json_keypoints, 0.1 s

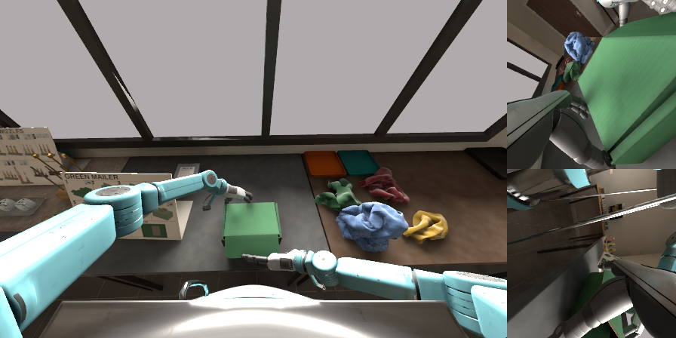R 282 -64 900, 57 23 -78, -19 97 15, 96, tips 40 -31 112, 25 134 107, 4 153 102. L 492 71 918, 17 1 -98, -8 100 0, 82, tips 15 2 125, 21 -95 126, 4 -95 125. Base. Head 0 49. Camera 95 0 1599, 66 0 -75, 0 -100 0
{"right": {"points": [212.7, -92.0, 993.9, 292.8, -120.3, 891.2, 270.6, -7.8, 908.3], "thumb": [39.9, -31.2, 112.5], "index": [24.6, 134.1, 107.2], "middle": [4.5, 153.0, 102.1]}, "left": {"points": [471.1, 69.8, 1035.9, 487.9, 122.4, 917.6, 495.7, 20.3, 917.7], "thumb": [15.0, 1.9, 124.6], "index": [21.1, -95.5, 125.6], "middle": [3.9, -95.5, 125.5]}, "base": [0.0, 0.0, 0.000], "head": [-0.001, 0.850]}

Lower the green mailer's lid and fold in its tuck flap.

{"right": {"points": [211.6, -92.5, 983.8, 302.0, -120.2, 889.8, 278.1, -7.7, 905.3], "thumb": [39.3, -32.1, 112.3], "index": [24.9, 134.7, 106.6]}, "left": {"points": [470.9, 69.8, 1035.8, 487.7, 122.7, 917.6, 495.5, 20.2, 917.6], "thumb": [15.0, 2.2, 124.5], "index": [21.3, -96.0, 125.7], "middle": [3.8, -95.7, 125.5]}, "base": [0.0, -0.1, 0.000]}
